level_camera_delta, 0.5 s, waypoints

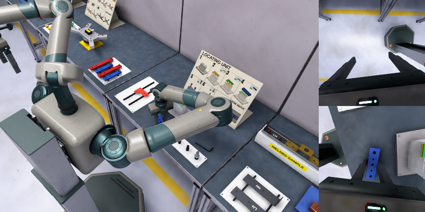R 6 1058 843, 0 100 0, 92 0 40, 42. L -788 754 991, 0 100 0, 78 0 -63, 128. Base. Camera 1069, 0 73 68, 100 0 0

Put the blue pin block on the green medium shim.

R501485500500500500484 L500500500500500500500 B500500500
